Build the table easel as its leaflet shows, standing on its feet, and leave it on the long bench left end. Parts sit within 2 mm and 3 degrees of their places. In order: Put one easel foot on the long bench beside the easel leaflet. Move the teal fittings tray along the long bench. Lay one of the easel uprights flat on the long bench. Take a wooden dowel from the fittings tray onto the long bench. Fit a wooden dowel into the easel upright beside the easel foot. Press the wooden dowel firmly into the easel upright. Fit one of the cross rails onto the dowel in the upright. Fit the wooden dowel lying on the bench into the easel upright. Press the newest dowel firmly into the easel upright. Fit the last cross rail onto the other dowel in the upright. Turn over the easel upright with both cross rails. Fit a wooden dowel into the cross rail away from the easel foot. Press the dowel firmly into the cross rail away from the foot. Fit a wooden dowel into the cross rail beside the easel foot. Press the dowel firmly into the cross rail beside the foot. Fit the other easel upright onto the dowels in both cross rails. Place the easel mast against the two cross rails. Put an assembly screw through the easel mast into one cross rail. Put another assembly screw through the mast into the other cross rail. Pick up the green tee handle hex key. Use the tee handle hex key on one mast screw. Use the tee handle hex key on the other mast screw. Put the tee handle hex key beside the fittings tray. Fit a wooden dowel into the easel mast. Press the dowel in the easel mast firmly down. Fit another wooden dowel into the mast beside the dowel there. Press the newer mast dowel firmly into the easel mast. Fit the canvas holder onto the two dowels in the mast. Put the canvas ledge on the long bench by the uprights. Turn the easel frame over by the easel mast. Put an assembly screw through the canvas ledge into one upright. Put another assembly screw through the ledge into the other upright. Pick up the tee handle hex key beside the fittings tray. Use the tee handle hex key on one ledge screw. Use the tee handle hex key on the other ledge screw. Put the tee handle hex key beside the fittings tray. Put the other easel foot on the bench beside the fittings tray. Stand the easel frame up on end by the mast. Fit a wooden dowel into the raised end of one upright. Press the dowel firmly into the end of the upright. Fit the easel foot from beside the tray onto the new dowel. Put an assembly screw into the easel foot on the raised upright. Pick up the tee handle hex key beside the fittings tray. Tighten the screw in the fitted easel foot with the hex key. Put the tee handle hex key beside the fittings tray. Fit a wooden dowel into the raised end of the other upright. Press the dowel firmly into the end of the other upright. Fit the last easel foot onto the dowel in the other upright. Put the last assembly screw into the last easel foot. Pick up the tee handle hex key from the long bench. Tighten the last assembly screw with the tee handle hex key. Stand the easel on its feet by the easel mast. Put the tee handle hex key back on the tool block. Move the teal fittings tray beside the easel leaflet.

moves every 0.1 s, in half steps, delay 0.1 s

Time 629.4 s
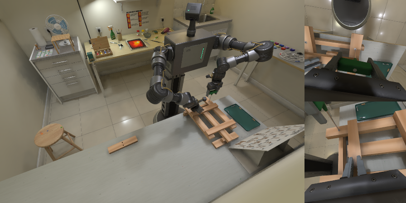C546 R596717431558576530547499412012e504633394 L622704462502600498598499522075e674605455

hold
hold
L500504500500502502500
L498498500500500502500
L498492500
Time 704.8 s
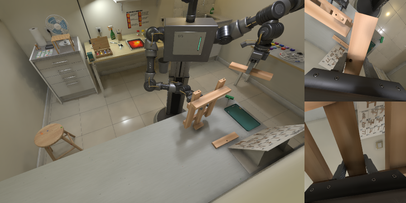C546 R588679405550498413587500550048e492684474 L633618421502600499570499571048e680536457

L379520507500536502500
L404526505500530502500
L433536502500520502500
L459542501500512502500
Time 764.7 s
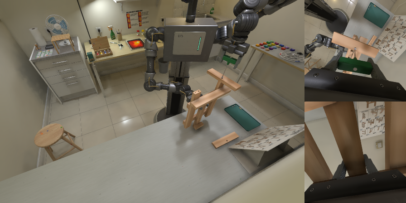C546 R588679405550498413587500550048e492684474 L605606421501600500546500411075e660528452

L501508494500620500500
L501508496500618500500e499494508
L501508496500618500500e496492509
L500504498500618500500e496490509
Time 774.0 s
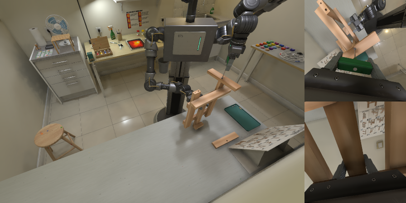C546 R588679405549498413587500549048e493684475 L605608421500600501553499585075e658525455

L500506500502622502500
L498506500500598502500
L498506500500554500500
L498506498500520500500
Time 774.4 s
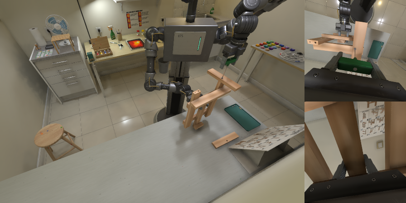C546 R588679405549498413587500549048e493684475 L605608421501600501595499530075e658524455

hold
hold
L498500498502500502500
L498494498502496502500
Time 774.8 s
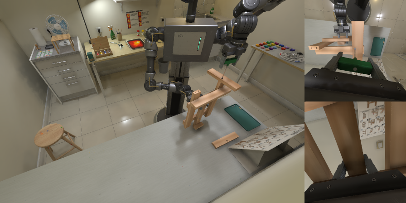C546 R588679405549498413587500549048e493684475 L605608421501600501596498527075e657524456

L498490498
L498488500500490500500
L498492500500454500500e501498504
L498496498500414500500e504502499
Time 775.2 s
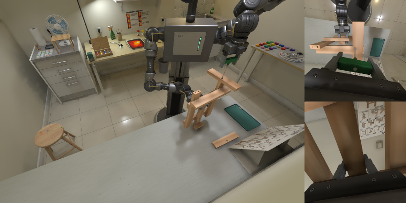C546 R588679405550499413587500550048e492684474 L605607421501600502594499533075e658524456

L498500498500388500500
L498500498500384500500
L500500498500382500500
L501498496500382500500e505508493
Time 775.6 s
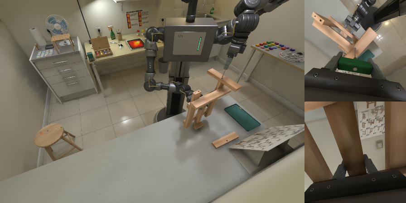C546 R588679405550499413587500550048e492683474 L605606421499600502538499592075e659526454

L501500496500382498500
L498500498500384498500
L500502498498382500500
L500500498498382500500e505508493
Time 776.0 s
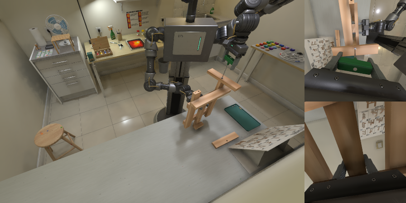C546 R588679405550499413587500550048e492684474 L605606420499600501459499591075e661528452

L502500498500382500500
L502500498500382500500
L502500498500382500500e503506494
L502500498500384498500e498500500
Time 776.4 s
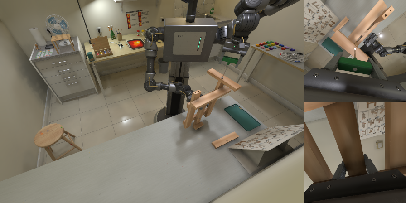C546 R588679405550499413587500550048e492684474 L605606420499600499409499542075e662529451

L502500498500382498500e492490509
L502500498500382500500
L502500500500382500500e500500500
L502500500500382500500
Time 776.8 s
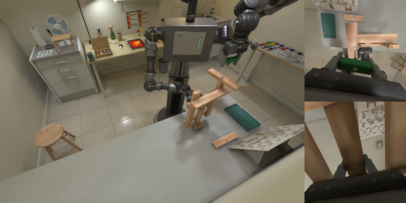C546 R588679405550499413587500550048e492684474 L605606420500600499411499454075e661529451

L502502500500382500500e495496503
L500500500500382500500e494490509
L500500502500382500500
L500498502500384500500e499502496
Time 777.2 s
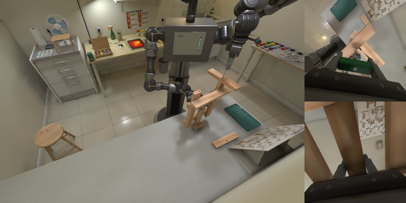C546 R588679405550499413587500550048e492684474 L606606421501600499472499404075e661528452

L500500500502382500500
L500500500502382500500e495494505
L500502500500382500500e494492509
L500500502500390498500
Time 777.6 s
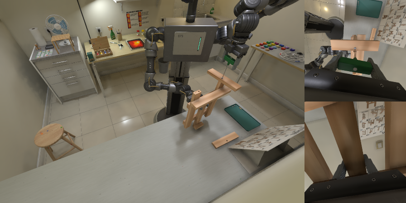C546 R588679405550499413587500550048e492683474 L606607421501600500542500409075e661529451

L500500502500428500500
L500500500500468500500
hold
hold
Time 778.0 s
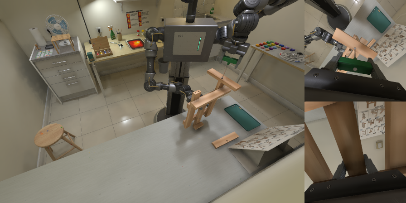C546 R588679405550499413587500550048e492684474 L605607421501600501576500435075e660529451

R498510502
hold
hold
L500502498
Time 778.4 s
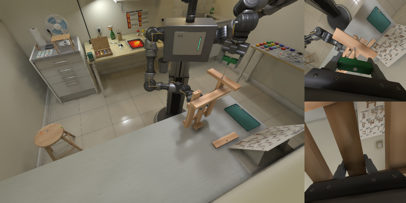C546 R588679405550499413587500550048e492684474 L605606421501600501575499434075e660529451

L500504498
L498506500
L498506500
L500508500
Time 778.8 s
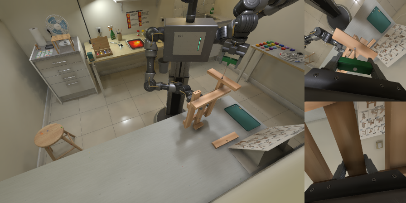C546 R588679405550499413587500550048e492684474 L605608421501600501575499434075e660529451

L500508498500506500500
L500506498500544500500e499496504
L500502498500586500500
L500502498500614500500
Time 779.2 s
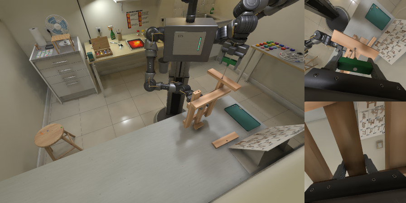C546 R588679405549499413587500549048e492684474 L605608421501600500563499422075e660529451

L500502498500620500500e496492509
L501502496500622500500
L499504496500622500500e496490509
L499504496500622500500
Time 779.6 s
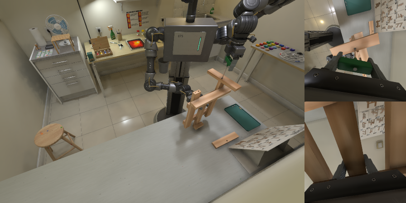C546 R588679405549499413587500549048e493684474 L605608421501600499477499403075e660527453

L499506496500622500500
L499506496500622500500e497494508
L499506496500622500500
L497506495500622500500
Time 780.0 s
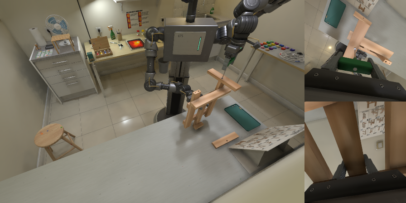C546 R588679405549499413587500549048e493684475 L605608421500600499419500441075e659526454

L497506495500622502500e497492508
L497506495500622502500e502500500
L496506497500622502500
L496506497500622502500
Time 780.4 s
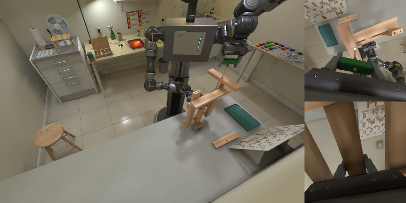C546 R588679405549499413587500549048e493684475 L605609421500600500402500519075e658525455

L496506497500622502500
L498506498500622502500
L498506498500622502500e508510491
L498506498500622502500
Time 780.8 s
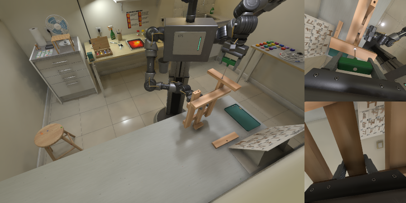C546 R588679405549499413587500549048e493684475 L605609421500600501455499589075e658525455

L498506498500622502500
L498506500502622502500
L496506501502622502500
L498506500500622502500e503506494
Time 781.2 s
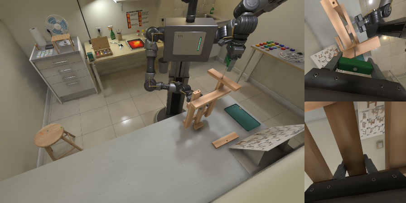C546 R588679405549498413587500549048e493684475 L605609421500600501534499594075e658525455

L498506500500622502500
L500506498502624502500
L500506500502616502500
L498506500502578502500
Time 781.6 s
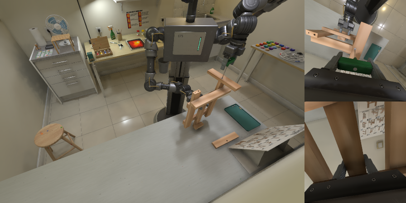C546 R588679405549498413587500549048e493684475 L605609421501600501587499549075e658525455

hold
hold
hold
L500500498500500502500
L498496498500498502500
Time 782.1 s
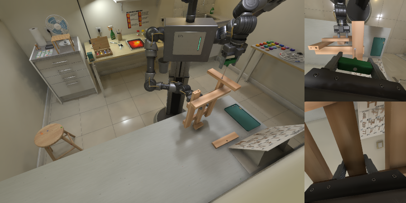C546 R588679405549498413587500549048e493684475 L605609421501600501596499528075e658525455

L498492498
L498488500502492500500
L496490499502454500500
L496496497500412500500
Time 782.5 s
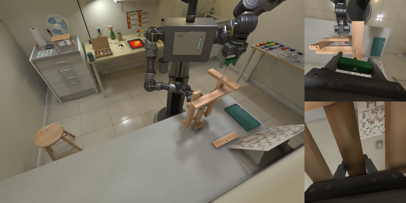C546 R588679405550499413587500550048e492684474 L605608421501600501595499530075e658524456

L499500496500388500500e508508491
L501500496500384500500
L500500498500382500500
L498500498500382500500
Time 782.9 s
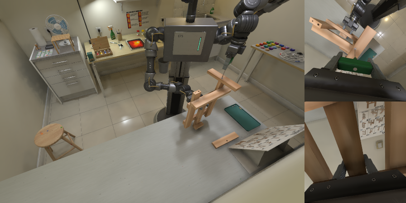C546 R588679405550499413587500550048e492684474 L604607421500600502547499588075e659526454

L498500498500382500500e505506495
L501500496500382498500
L500500498500382498500
L500500498500382500500
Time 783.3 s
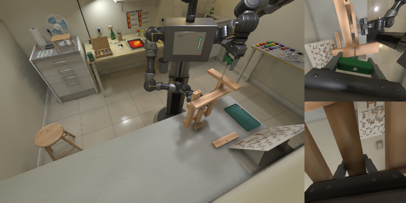C546 R588679405550499413587500550048e492684474 L605607420499600501478499598075e660527453

L500502498498384500500
L503502496500384500500e503506494
L502500498500382498500
L502498498500380500500e500500500
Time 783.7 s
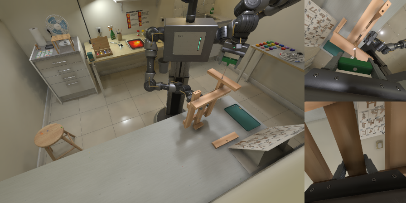C546 R588679405550499413587500550048e492684474 L605607420499600500414499552075e661530450

L500500498500384500500e497492508
L502500498500382500500
L502500500500382498500e498500500
L502500500500382500500
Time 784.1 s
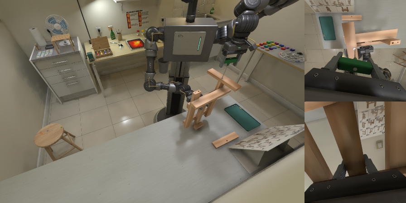C546 R588679405550499413587500550048e492683474 L605607420499600499404499473075e661529451

L502500500500382500500e500500500
L502500500500382500500e494490509
L502500500500382498500
L500500502500380500500e498500500
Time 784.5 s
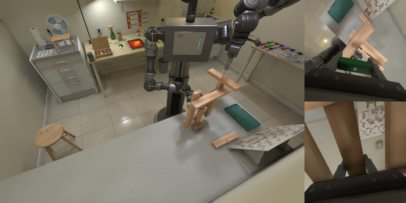C546 R588679405550499413587500550048e492684474 L606607421501600499462499407075e661529451

L498500500500380500500
L500500498500384500500e498498502
L500500500502382500500e497492508
L500498502500390500500
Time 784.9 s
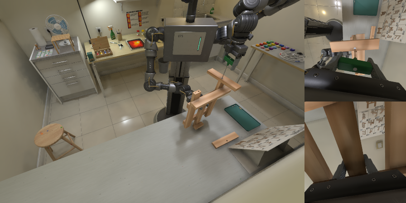C546 R588679405550499413587500550048e492684474 L605607421501600500532499405075e660529451

L498500502500426500500
hold
hold
L500500498500500500500
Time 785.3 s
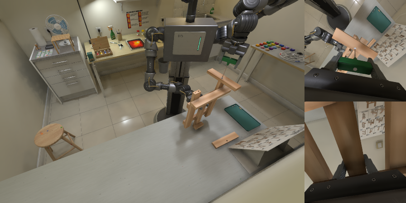C546 R588679405550499413587500550048e492683474 L605607421501600501575500434075e660529451

hold
L500502500
L500508498
L500510498
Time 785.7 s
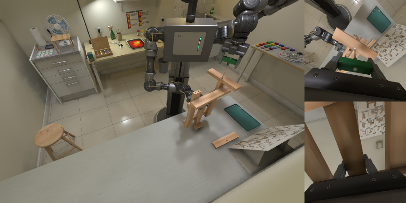C546 R588679405550499413587500550048e492684474 L605607421501600501576499434075e660529451

L500510498
L500508500500522500500
L500504498500562502500e501494508
L500504498500594502500
